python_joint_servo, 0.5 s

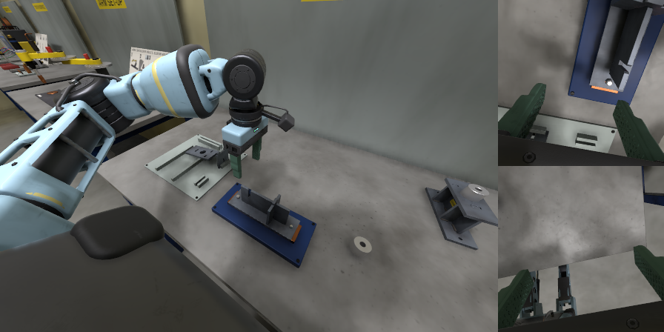R joints 20 133 37 113 137 -90 41, 383 -295 285, 0 0 -100, 0 -100 0, 110. L joints 128 50 -82 112 100 -101 -27, 466 232 131, 0 -1 -100, -100 0 0, 74. Torso joints 358. Base. Head 34 42. Camera 200 47 415, 61 42 -67, 56 -83 0
right.servo_j([0.357, 2.321, 0.637, 1.975, 2.390, -1.570, 0.722])
right.gripper.move(0.110)
left.servo_j([2.242, 0.877, -1.431, 1.962, 1.752, -1.757, -0.466])
left.gripper.move(0.074)
torso.move(0.358)
base.move(0.000, 0.000, 0.000)
head.move(0.594, 0.735)

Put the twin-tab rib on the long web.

right.servo_j([0.354, 2.321, 0.636, 1.978, 2.387, -1.566, 0.723])
left.servo_j([2.193, 1.029, -1.457, 1.752, 1.654, -1.748, -0.840])
torso.move(0.359)
